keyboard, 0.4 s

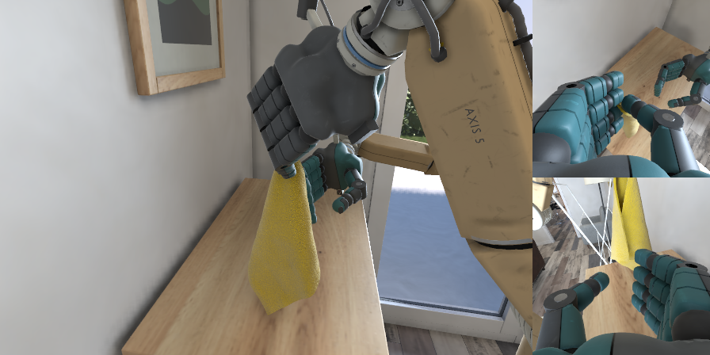R 125 301 602, -38 26 -89, -90 13 42, 39, tips 0 -34 180, 43 31 184, 14 31 184, -14 31 184, -43 31 184. L 29 124 451, -37 68 64, 86 0 50, 0, tips 0 14 181, 43 -7 184, 14 -7 184, -14 -7 184, -43 -7 184. Camera 1423, 0 38 93, 100 0 0

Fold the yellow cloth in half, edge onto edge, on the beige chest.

R> x1 L> a1 f1 s1 e15
